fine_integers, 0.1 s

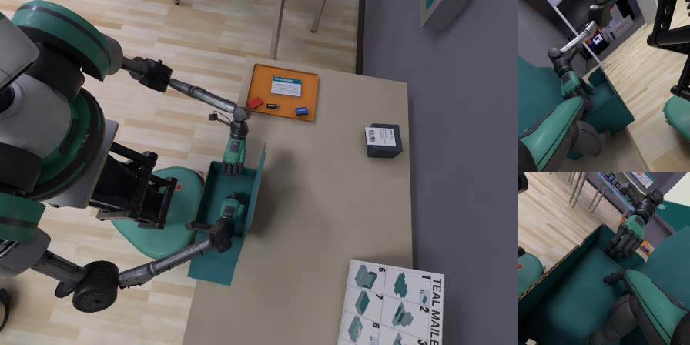R 451 -45 795, 2 3 -100, 4 100 3, 96, tips 15 -10 122, 23 104 125, 6 106 125, -10 41 66, -21 39 59. L 419 120 805, -1 -27 -96, 6 96 -27, 3, tips 16 -42 120, 21 -59 124, 5 -60 124, -12 -61 120, -28 -64 109. Base. Camera 538 -208 1756, -1 33 -94, 98 17 5
45106,-4459,79525,582,31251,425,9600,1484,-1040,12235,2333,10435,12477,633,10636,12538,-955,4062,6646,-2144,3925,5930,41875,11952,80475,-877,-31091,4284,286,1596,-4157,12042,2132,-5930,12429,479,-5955,12395,-1249,-6079,12048,-2788,-6390,10926,0,0,0

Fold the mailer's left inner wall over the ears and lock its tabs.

44959,-4589,78428,596,31387,82,9600,1457,-807,12317,2343,10604,12400,606,10281,12713,-956,4064,6659,-2128,3925,5933,41980,11791,80136,-732,-31111,3902,0,1696,-4956,11742,2132,-5331,12229,479,-5655,12195,-1249,-5979,12048,-2788,-6291,10926,-1,8,4
